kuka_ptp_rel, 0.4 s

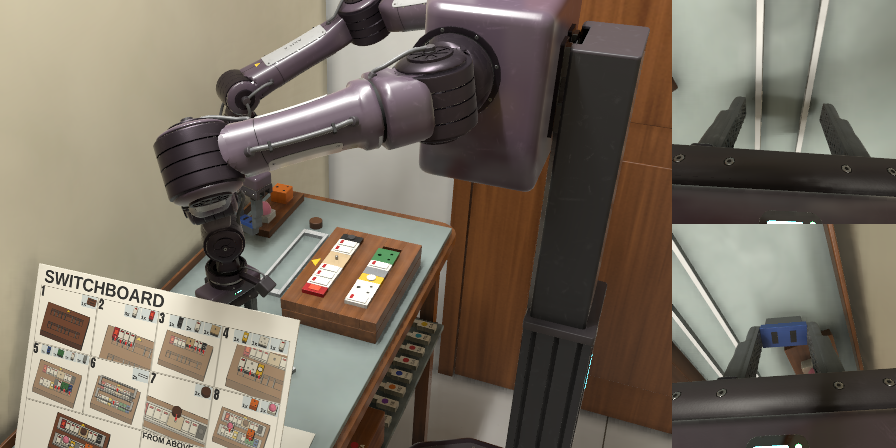R joints 78 11 -108 58 -66 0 65, 557 -85 96, 1 0 -100, 96 -28 1, 44. L joints 80 41 -122 96 -52 -11 -54, 420 214 56, -1 0 -100, 29 96 -1, 74. Torso joints 848. Base. Camera -171 1081 935, 35 -77 -53, -91 -40 -1

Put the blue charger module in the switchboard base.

R: PTP_REL {A1 2.88, A2 11.87, A3 0.30, A4 26.38, A5 -1.87, A6 -6.34, A7 8.51}
R: GRIP(33.9)
L: PTP_REL {A1 0.15, A2 0.05, A3 0.06, A4 0.05, A5 -0.17, A6 0.13, A7 0.02}
SET_torso({t1 -1.5})
